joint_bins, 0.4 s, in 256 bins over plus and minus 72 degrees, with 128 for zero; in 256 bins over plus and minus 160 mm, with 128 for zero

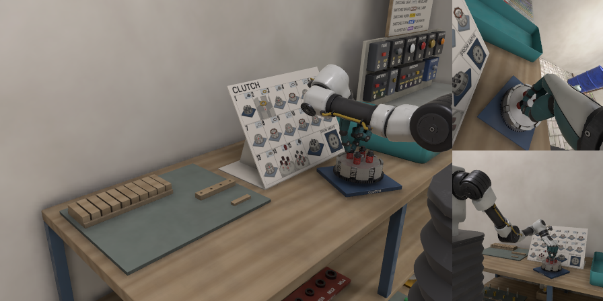R joints 39 5 53 -32 -102 103, 521 -382 98, 1 0 -100, -36 -93 0, 1, tips 14 34 124, 18 56 125, 6 45 63, -10 42 57, -22 41 51. Torso joints 439. Base. Camera -14 593 512, 68 -63 -37, -68 -73 -1

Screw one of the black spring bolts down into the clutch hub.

151 130 88 142 123 171 0 129 128 128 128 128 128 128 128 128 128 129 127 128 129 127 128 128 128 128
